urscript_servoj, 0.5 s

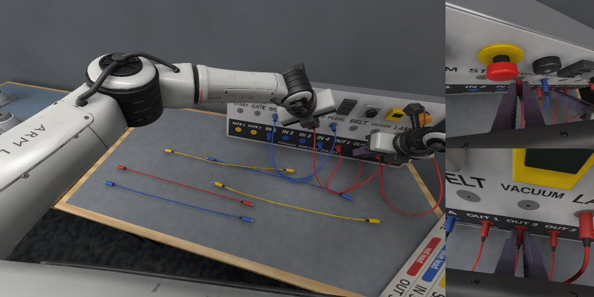R joints 104 73 -122 101 -114 47 -132, 549 -447 65, 52 -8 -85, -15 -99 0, 12. L joints 94 -10 -102 62 -103 39 -96, 579 -251 158, 45 -56 -70, -13 -81 57, 12. Torso joints 382. Base. Head 6 50. Camera 143 8 508, 65 6 -76, 10 -99 0
servoj([1.8152, 1.2799, -2.1318, 1.7578, -1.9864, 0.8181, -2.3033]) # right
rq_move(232) # right
servoj([1.6375, -0.1792, -1.7803, 1.0785, -1.7945, 0.6775, -1.6694]) # left
rq_move(232) # left
set_torso([0.382])
set_base([0.000, 0.000, 0.0000])
set_head([0.1009, 0.8639])

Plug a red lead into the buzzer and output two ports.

servoj([1.8047, 1.2625, -2.1278, 1.7352, -1.9951, 0.7966, -2.2972]) # right
rq_move(254) # right
servoj([1.6313, -0.1877, -1.7832, 1.0440, -1.8010, 0.6718, -1.6768]) # left
rq_move(254) # left
set_base([0.000, 0.000, 0.0005])
